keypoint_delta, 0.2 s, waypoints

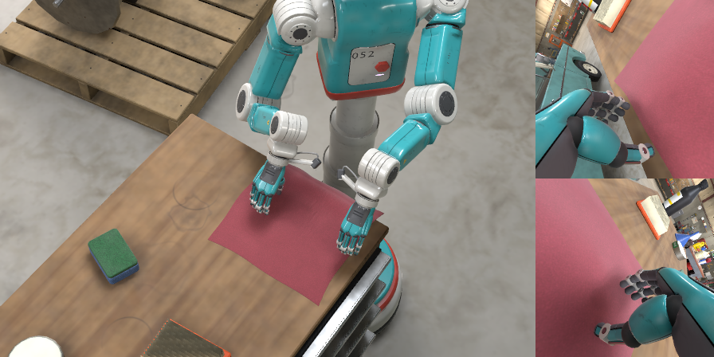R -8 1494 990, -1 100 -1, -51 -2 -86, 44, tips 10 4 82, 14 58 83, 3 58 83, -8 57 80, -19 59 72. L 141 1482 896, 0 100 -1, 51 1 86, 42, tips 10 -5 82, 14 -57 83, 3 -57 83, -8 -57 80, -19 -58 72. Camera 1522, -1 82 57, 100 1 0

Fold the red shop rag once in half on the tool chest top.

R473504517498499492502500512t500504500i500498500m500499500r500500500l500499500 L482512503505500503494500499t500500500i500500500m500499500r500500500
